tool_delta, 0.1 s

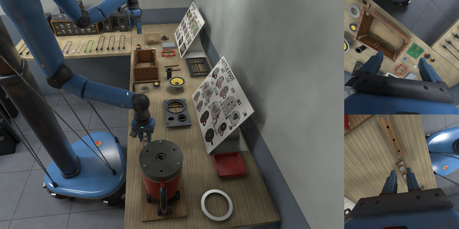R -125 789 634, 0 100 0, -99 0 14, 27. L -228 570 1338, 0 100 0, -52 0 86, 94. Base. Camera 841, 0 70 71, 100 0 0

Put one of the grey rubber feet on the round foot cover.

R500500513 L500500500 B500500500
